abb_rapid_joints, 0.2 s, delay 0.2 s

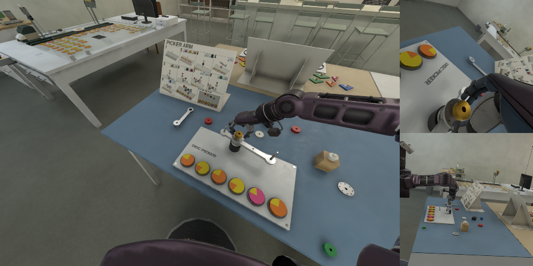R joints 109 46 -119 109 109 -36 -17, 471 -76 110, 0 -1 -100, 35 94 -1, 35, tips 12 15 105, 20 63 105, 5 63 105, -8 34 55, -18 33 50. Torso joints 635. Base. Camera 126 12 511, 62 12 -78, 19 -98 0
MoveAbsJ [108.6,45.9,-118.8,109.1,108.5,-36.2,-17.4], vmax, fine, tool0;
g_MoveTo 35.4;
Set_thumb [12.3,15.3,104.8];
Set_index [19.9,63.2,105.4];
Set_middle [5.0,63.3,105.2];
Set_ring [-8.4,33.6,55.4];
Set_little [-18.0,32.9,50.1];
Set_torso [634.8];
Set_base [0.0,0.0,0.0];

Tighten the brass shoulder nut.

MoveAbsJ [94.0,38.0,-99.8,87.0,129.2,-70.9,-75.7], vmax, fine, tool0;
g_MoveTo 25.3;
Set_thumb [12.3,21.3,104.8];
Set_index [20.0,58.2,105.4];
Set_middle [4.9,58.4,105.2];
Set_ring [-8.5,34.0,55.1];
Set_little [-17.5,33.0,49.4];
Set_base [0.0,-0.1,0.0];
